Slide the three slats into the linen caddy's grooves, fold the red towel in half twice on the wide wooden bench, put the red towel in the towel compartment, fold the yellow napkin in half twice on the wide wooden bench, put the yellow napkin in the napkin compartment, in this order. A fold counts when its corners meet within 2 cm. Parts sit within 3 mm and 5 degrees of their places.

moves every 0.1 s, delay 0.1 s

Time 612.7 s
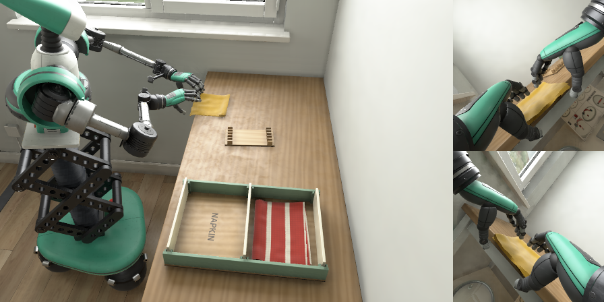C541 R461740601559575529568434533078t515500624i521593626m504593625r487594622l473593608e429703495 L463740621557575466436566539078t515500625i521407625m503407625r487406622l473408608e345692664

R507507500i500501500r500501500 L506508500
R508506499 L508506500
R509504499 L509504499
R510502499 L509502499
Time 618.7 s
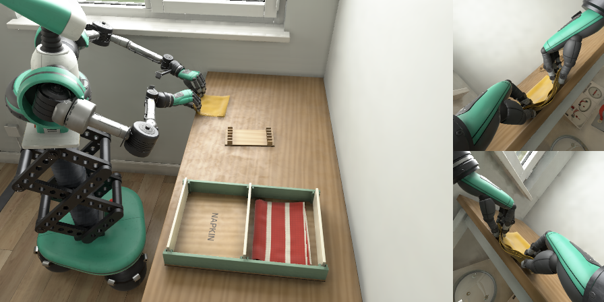C541 R467738597551583525574444536000t516539626i521554627m503553627r487548622l472549609e431699491 L470739624549582470430557543000t516462626i521447626m507447626r487453622l472451609e354684666

hold
hold
R500495500
hold
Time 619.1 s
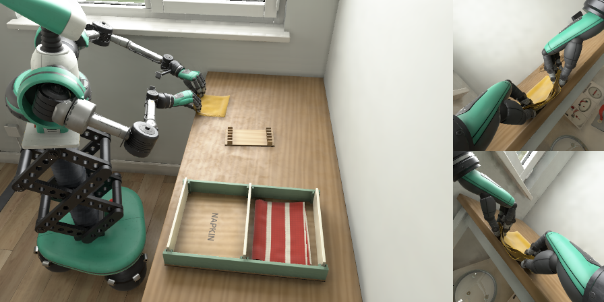C541 R467739597551582525574443536000t516539626i521554627m503553627r487547622l472549609e431699491 L470739623549582470430557543000t516462626i521447626m507447626r487453622l472451609e354684666

R499497500
hold
hold
hold
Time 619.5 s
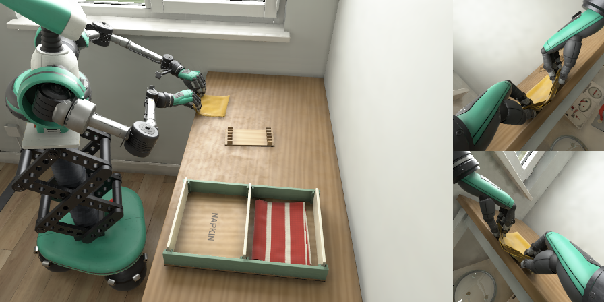C541 R467738597551582525574443536000t516539626i521554627m503553627r487547622l472549609e431699491 L470739623549582470430557543000t516462626i521447626m507447626r487453622l472451609e354684666

R500499500
hold
R500497500
hold
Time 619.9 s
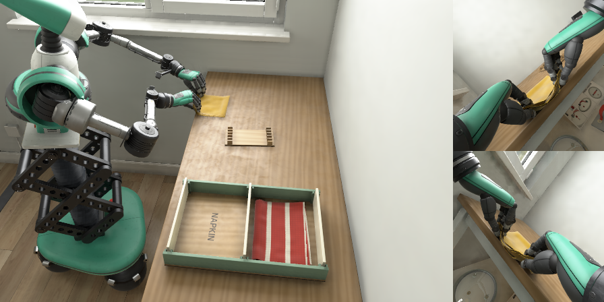C541 R467738597551582525574443536000t516539626i521554627m503552627r487547622l472549609e431699491 L470739623549582470430557542000t516462626i521447626m507447626r487453622l472451609e354684666

hold
R500500500
hold
R500500500
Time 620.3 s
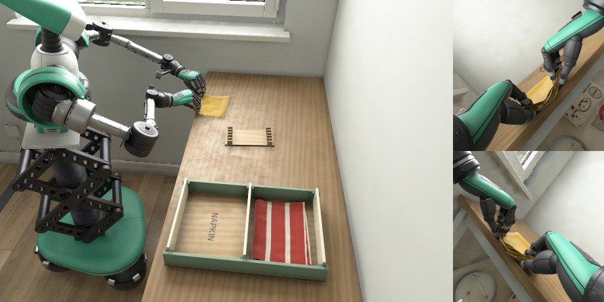C541 R467738597551583525574444536000t516539626i521554627m503552627r487547622l472549609e431699491 L470739623549582470430557543000t516462626i521447626m507447626r487453622l472451609e354684666

hold
hold
hold
hold
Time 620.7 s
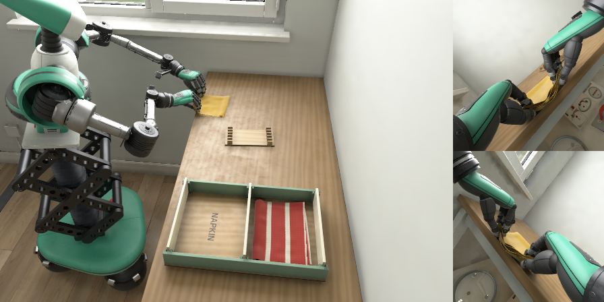C541 R467738597551582525574443536000t517539626i521554627m503552627r487547622l472549609e431699491 L470739623549582470430557543000t516462626i521447626m507447626r487453622l472451609e354684666

hold
R500499500
hold
hold
hold
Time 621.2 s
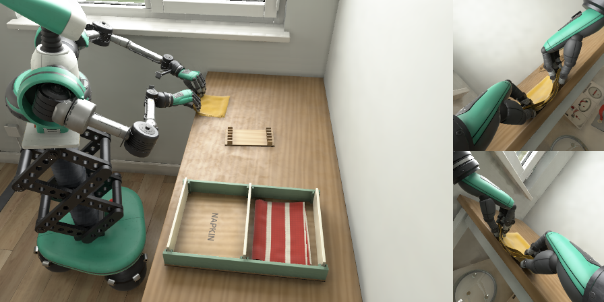C541 R467738597551582525574443536000t517539626i521554627m503552627r487547622l472549609e431699491 L470739623549582470430557543000t516462626i521447626m507447626r487453622l472451609e354684666

hold
hold
hold
hold
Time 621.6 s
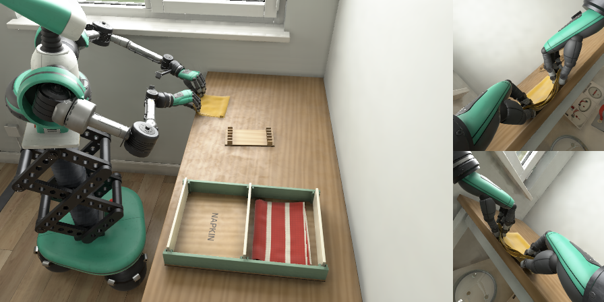C541 R467738597551582525574443536000t517539626i521554627m503552627r487547622l472549609e431699491 L470739623549582470430557543000t516462626i521447626m507447626r487453622l472451609e354684666

hold
hold
hold
hold
hold
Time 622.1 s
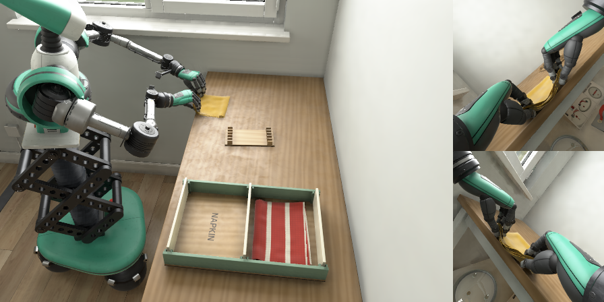C541 R467738597551582525574443536000t517539626i521554627m503552627r487547622l472549609e431699491 L470739623549582470430557543000t516462626i521447626m507447626r487453622l472451609e354684666

hold
hold
hold
hold
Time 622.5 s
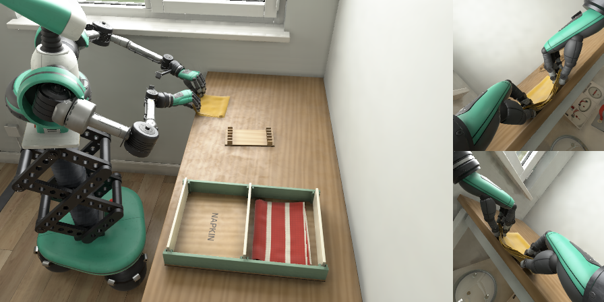C541 R466738597551583525574444536000t517539626i521554627m503552627r487547622l472549609e431699491 L470739623549582470430557543000t516462626i521447626m507447626r487453622l472451609e354684666

hold
hold
R500500500
hold
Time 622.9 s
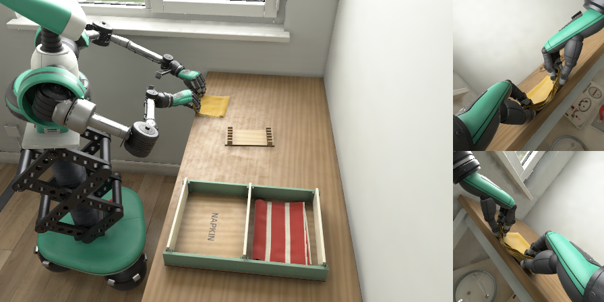C541 R466738597551583525574444536000t517539626i521554627m503552627r487547622l472549609e431699491 L470739623549582470430557543000t516462626i521447626m507447626r487453622l472451609e354684666

hold
hold
hold
hold
R499500500
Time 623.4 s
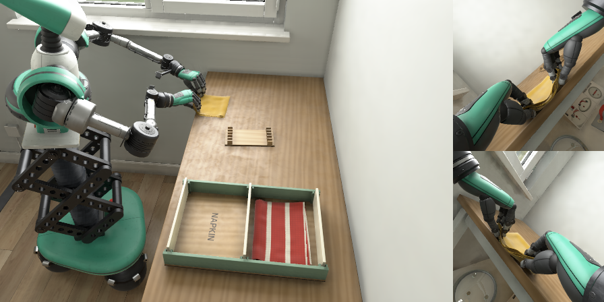C541 R467738597551582525574443536000t517539626i521554627m503552627r487547622l472549609e431699491 L470739623549582470430557543000t516462626i521447626m507447626r487453622l472451609e354684666

hold
hold
hold
hold
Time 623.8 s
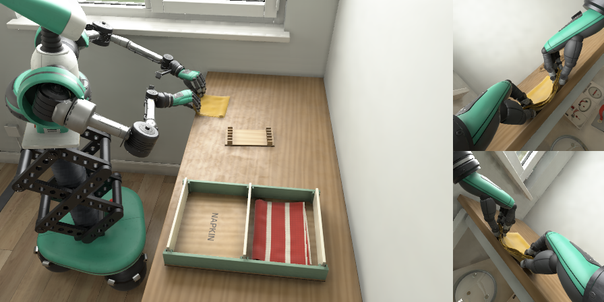C541 R466738597551582525574443536000t517539626i521554627m503552627r487547622l472549609e431699491 L470739623549582470430557543000t516462626i521447626m507447626r487453622l472451609e354684666

hold
hold
hold
hold
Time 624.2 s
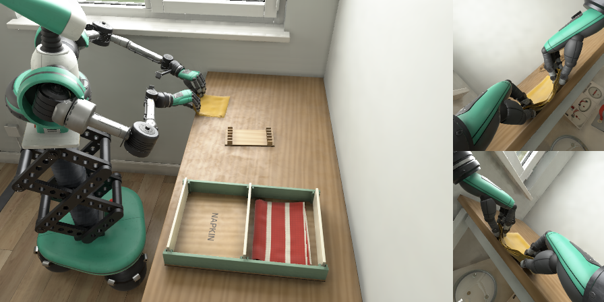C541 R467738597551582525574443536000t517539626i521554627m503552627r487547622l472549609e431699491 L470739623549582470430557543000t516462626i521447626m507447626r487453622l472451609e354684666

hold
hold
R501499500
hold
